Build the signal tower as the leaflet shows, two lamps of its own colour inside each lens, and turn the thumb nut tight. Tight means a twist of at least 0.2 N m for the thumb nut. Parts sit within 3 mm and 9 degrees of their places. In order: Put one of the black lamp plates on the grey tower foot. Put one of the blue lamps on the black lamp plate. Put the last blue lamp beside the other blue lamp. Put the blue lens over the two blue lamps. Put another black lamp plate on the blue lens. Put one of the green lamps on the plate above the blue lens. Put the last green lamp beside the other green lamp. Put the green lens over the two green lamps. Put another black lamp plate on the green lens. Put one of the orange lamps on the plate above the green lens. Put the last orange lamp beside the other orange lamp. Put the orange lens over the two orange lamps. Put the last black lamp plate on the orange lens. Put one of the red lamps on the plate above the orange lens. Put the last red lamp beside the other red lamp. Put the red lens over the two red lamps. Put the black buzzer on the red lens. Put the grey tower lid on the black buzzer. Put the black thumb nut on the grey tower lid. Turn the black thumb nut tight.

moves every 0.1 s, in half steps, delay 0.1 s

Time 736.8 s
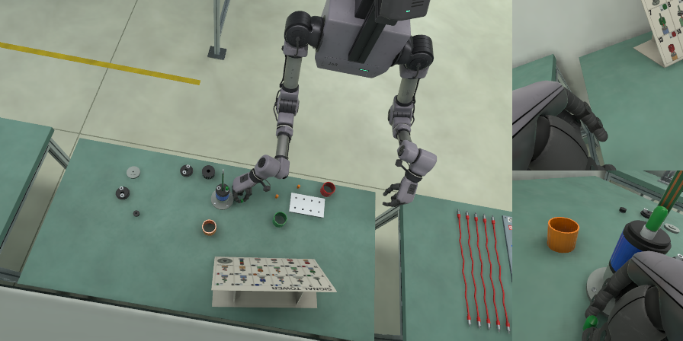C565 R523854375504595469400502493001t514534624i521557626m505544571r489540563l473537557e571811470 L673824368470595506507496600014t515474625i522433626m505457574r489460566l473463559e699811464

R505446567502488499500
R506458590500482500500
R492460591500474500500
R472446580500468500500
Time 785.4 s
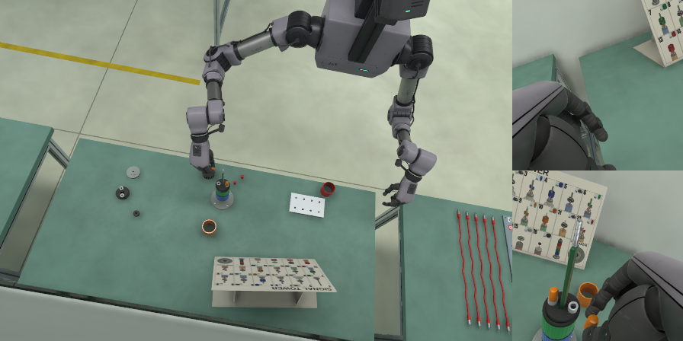C565 R490807384531595494475502403000t514535625i521558626m505544569r488541561l473538555e499782487 L673824368470595506507496600014t515474625i522433626m505457574r489460566l473463559e699811464

R492500472501508502500
R497500490
hold
hold
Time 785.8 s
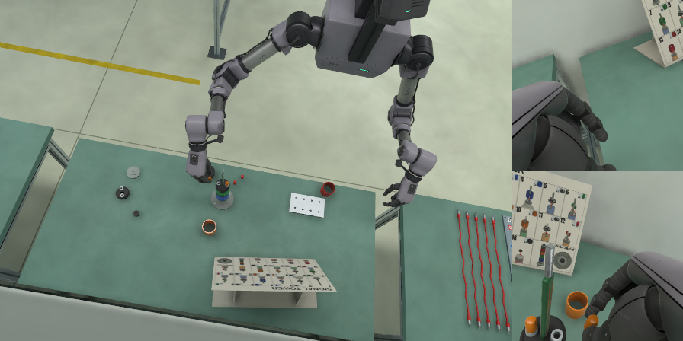C565 R489807379530595493470503405000t514535625i521558626m505544569r488541561l473538555e502785481 L673824368470595506507496600014t515474625i522433626m505457574r489460566l473463559e699811464

hold
hold
R512502500
R523504500498500501500
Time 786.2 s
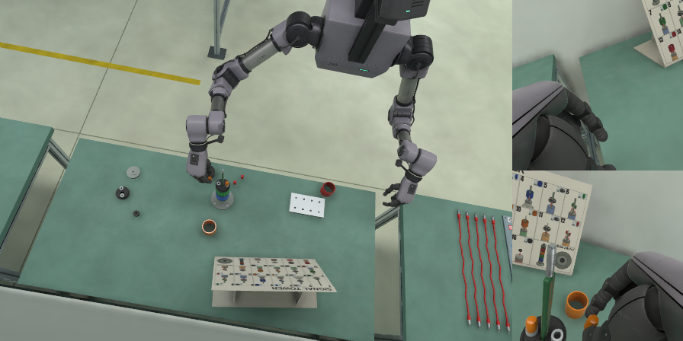C565 R489807379530595493470502405000t514535625i521558626m505544569r488541561l473538555e503785481 L673824368470595506507496600014t515474625i522433626m505457574r489460566l473463559e699811464

R535510500496500500500
R539514499
R529520501497500499500
R514520501t503506498l500500499
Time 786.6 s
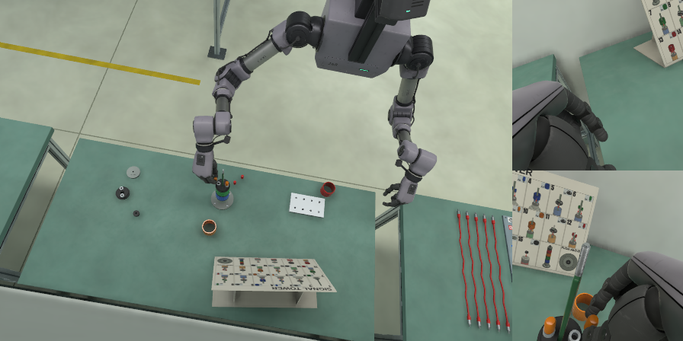C565 R496809379530595491470500405000t514535625i521558626m505544569r488541561l473538555e507789483 L673824368470595506507496600014t515474625i522433626m505457574r489460566l473463559e699811464

R504514500
hold
hold
hold
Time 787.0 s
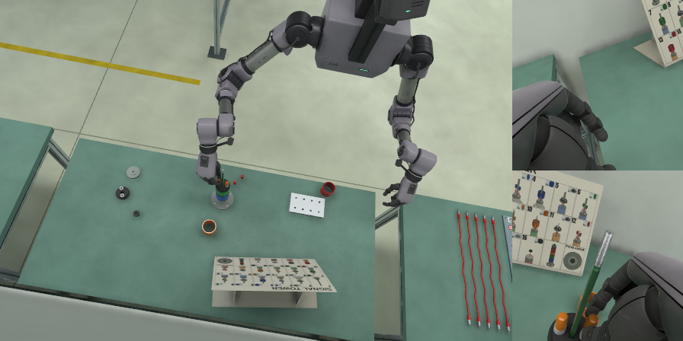C565 R497811379530595490470500405001t515535624i521558626m505544569r488541561l473538555e508790483 L673824368470595506507496600014t515474625i522433626m505457574r489460566l473463559e699811464

R498508501
R500514500
R500518500
R500516500
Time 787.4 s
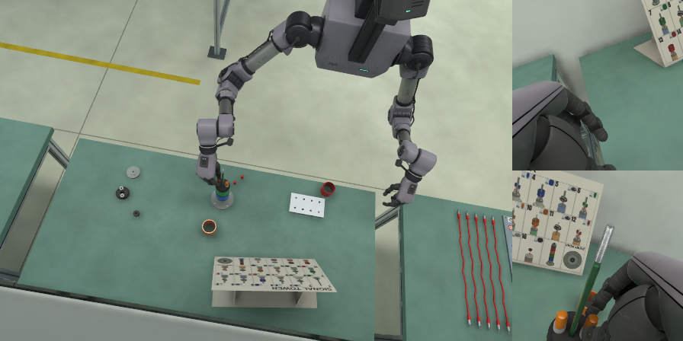C565 R497813379530595490470500405001t516535624i521558626m505544569r488541561l473538554e508791484 L673824368470595506507496600014t515474625i522433626m505457574r489460566l473463559e699811464

hold
hold
Rt500506498
R501502502
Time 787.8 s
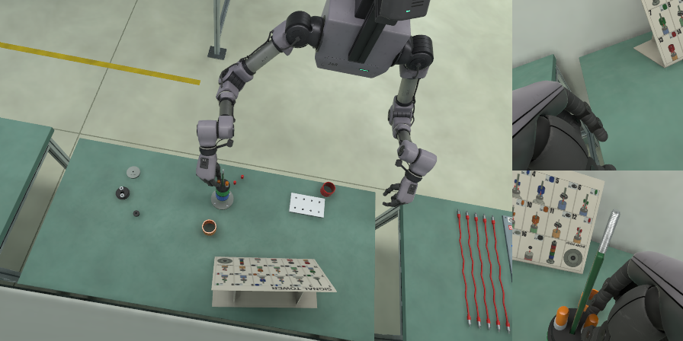C565 R497815379530595490470500405001t516535624i521558626m505544569r488541561l473538554e509792484 L673824368470595506507496600014t515474625i522433626m505457574r489460566l473463559e699811464

Rt501504499i500496499
R500500500t501501500i500499500
Rt501500500i500501500
R500500500t501499500
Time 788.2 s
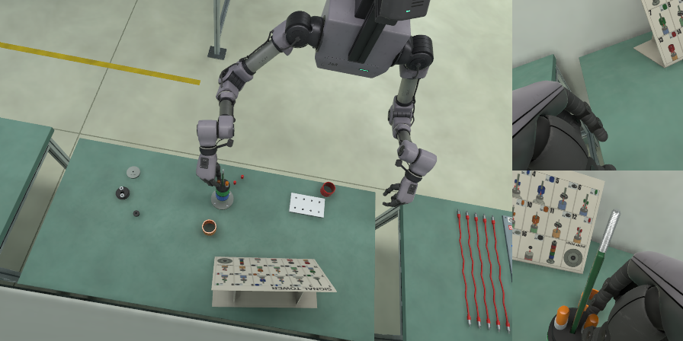C565 R497815379530595490470500405001t515535624i521559626m505544569r488541561l473538554e509792484 L673824368470595506507496600014t515474625i522433626m505457574r489460566l473463559e699811464

Ri500501500
Rt500499500i500501500
R497498499t500497500i500503500
R486488499t500494500i501506500m500500502r500499502l500500502
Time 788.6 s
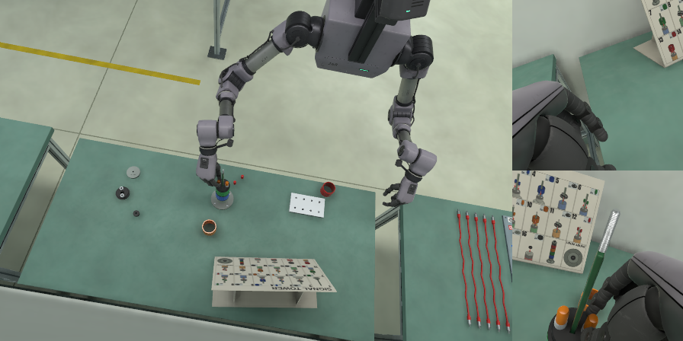C565 R497815379530595490470500405004t516533624i522560626m505544569r488541561l473538554e509792484 L673824368470595506507496600014t515474625i522433626m505457574r489460566l473463559e699811464

R468476501t500491500i501508500m500500503r500499503l500499503
R444464501t500489500i501510500m500500504r500499504l500499504
R433456501t500489500i501510499m500500503
R449454501t499489500i501510500m500500502r500500502
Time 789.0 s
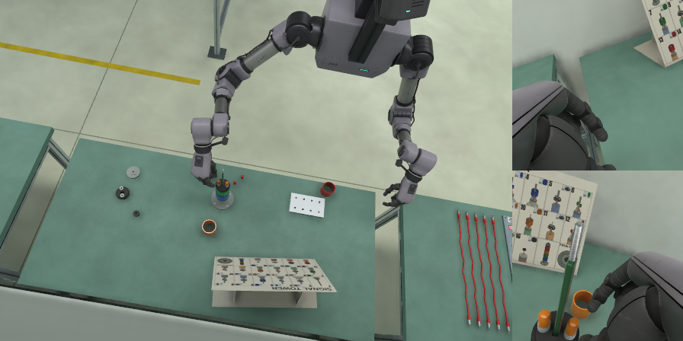C565 R491810379530595490470500405016t516524625i522569626m505543572r489540564l473537558e504787483 L673824368470595506507496600014t515474625i522433626m505457574r489460566l473463559e699811464

R477460500t499489500i501510500l500500501
R493476500t500489500i501511500m500500501r500500501
R500492500t500489500i501511500
hold
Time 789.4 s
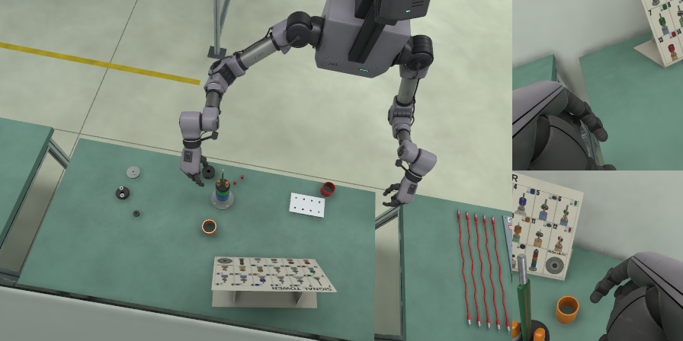C565 R484802379530595490470500405039t515509625i524584626m505543574r489540566l473537559e499780482 L673824368470595506507496600014t515474625i522433626m505457574r489460566l473463559e699811464

hold
B501499500
B505493500
B513481500
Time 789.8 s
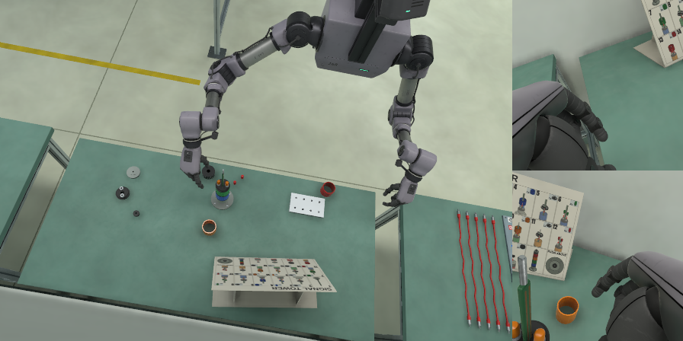C565 R484802379530595490470500405048t515503625i524589626m505543574r489540566l473537559e499780482 L673824368470595506507496600014t515474625i522433626m505457574r489460566l473463559e699811464

B522469500
B529459500
B532454501
B531454501
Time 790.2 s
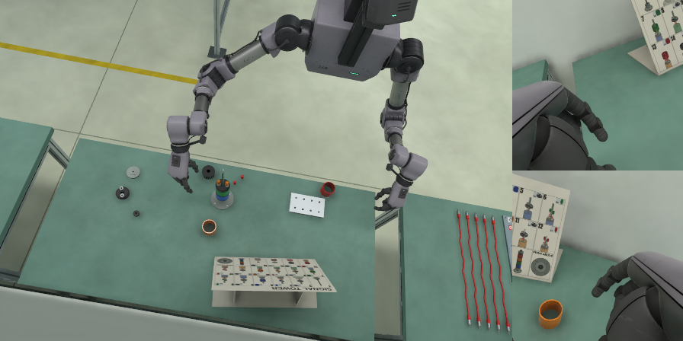C565 R468802371530595490470500405048t515503625i524589626m505543574r489540566l473537559e480780473 L657824361470595506507496600014t515474625i522433626m505457574r489460566l473463559e680811455

B528460500
B522469500
B514481500
R504502502 B505493500
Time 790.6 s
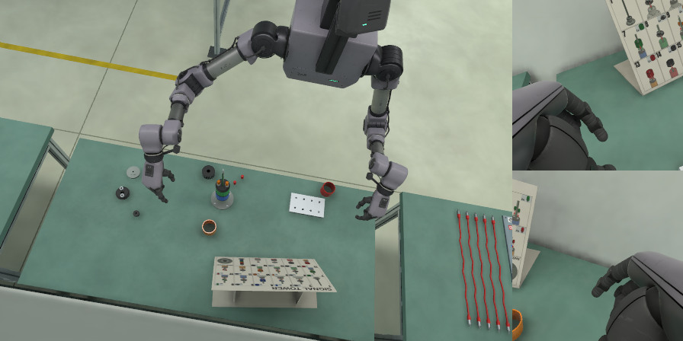C565 R451802363530595490470500405048t515503625i524589626m505543574r489540566l473537559e466780467 L640824353470595506507496600014t515474625i522433626m505457574r489460566l473463559e667811448

hold
hold
hold
hold
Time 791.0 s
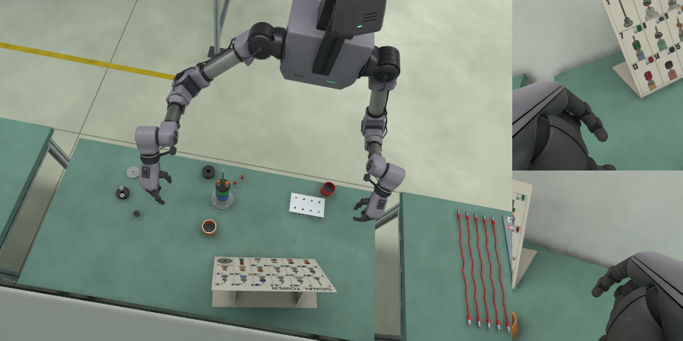C565 R450802363530595490470500405048t515503625i524589626m505543574r489540566l473537559e464780466 L639824352470595506507496600014t515474625i522433626m505457574r489460566l473463559e665811447

hold
hold
R509514492500496500500
R520530483502492499500
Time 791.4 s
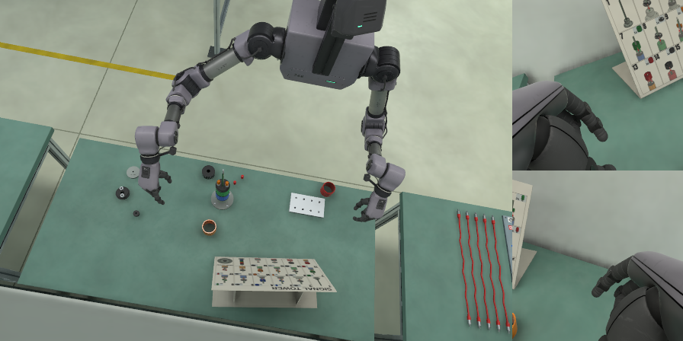C565 R449802363530595490470500405048t515503625i524589626m505543574r489540566l473537559e464780466 L639824352470595506507496600014t515474625i522433626m505457574r489460566l473463559e665811447

R538554470501486497500
R549572461501482497500
R556582457501480497500
R555582455501480497500
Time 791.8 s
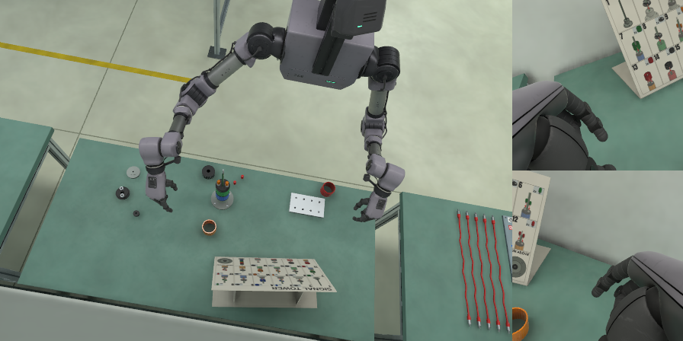C565 R458815356533594495481501402048t515503625i524589626m505543574r489540566l473537559e477790455 L639824352470595506507496600014t515474625i522433626m505457574r489460566l473463559e665811447

R556584454501480497500
R556582454501480497500
R555582455501480497500
R554578458501480497500
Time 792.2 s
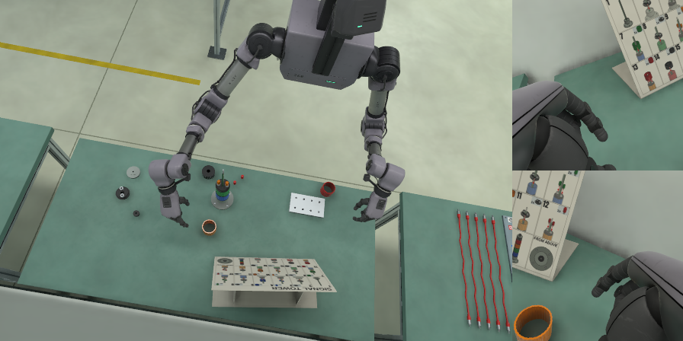C565 R470833346536593501497502400048t515503625i524589626m505543574r489540566l473537559e490794441 L639824352470595506507496600014t515474625i522433626m505457574r489460566l473463559e664811447

R541560468501486497500
R527540479502492499500
R513520490500496500500
R502506496
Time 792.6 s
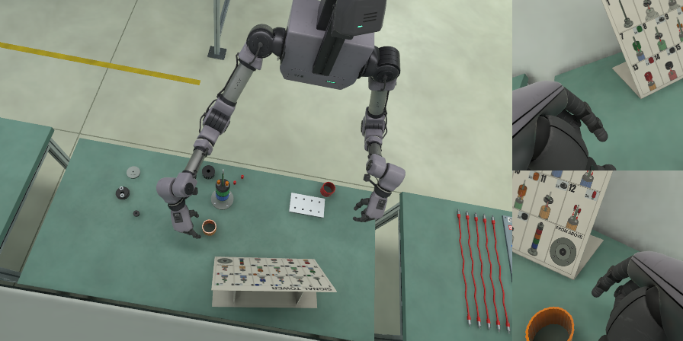C565 R478845341538592505507503400048t515503625i524589626m505543574r489540566l473537559e495792432 L639824352470595506507496600014t515474625i522433626m505457574r489460566l473463559e665811447

hold
hold
R511506503
R526516505
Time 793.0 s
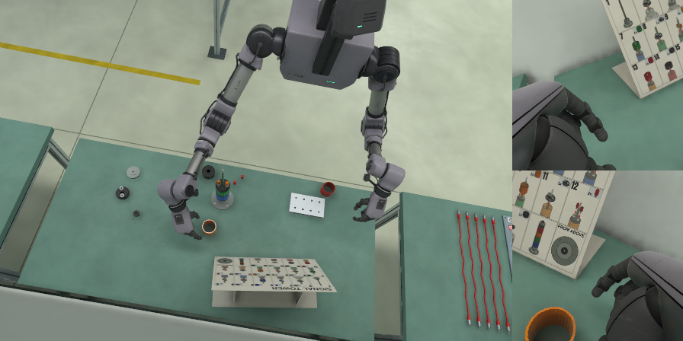C565 R479845340537593505507503400048t515503625i524589626m505543574r489540566l473537559e496792433 L638824352470595506507496600014t515474625i522433626m505457574r489460566l473463559e665811447

R543532509
R548544510
R535542507
R518532503
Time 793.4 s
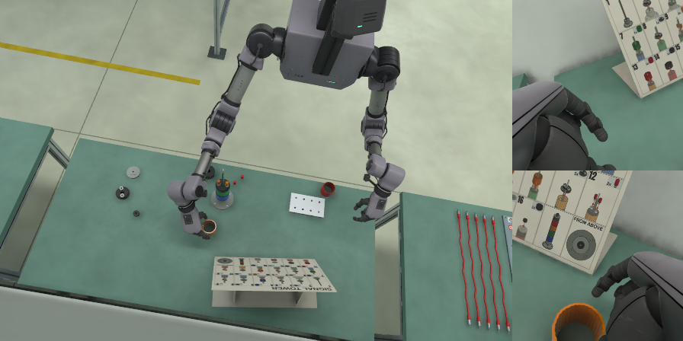C565 R488853342537593505507503400048t515503625i524589626m505543574r489540566l473537559e501797436 L639824352470595506507496600014t515474625i522433626m505457574r489460566l473463559e665811447

R504516500
hold
R500500500
hold
R500500500
hold
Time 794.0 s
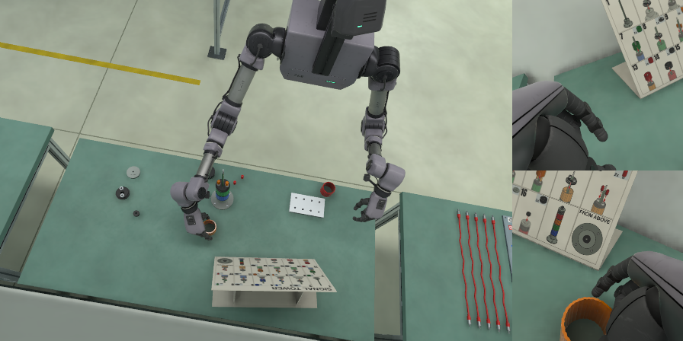C565 R488855342537593505507503400046t515505625i524588626m505543574r489540566l473537559e502797435 L639824352470595506507496600014t515474625i522433626m505457574r489460566l473463559e665811447

Rt500502500i500499500
Rt501503500i500497500
Rt500503500
Rt500503500i500497500
Rt500503500i500497500
Rt500503500i500497500
Rt500503500i500497500
Ri500497500
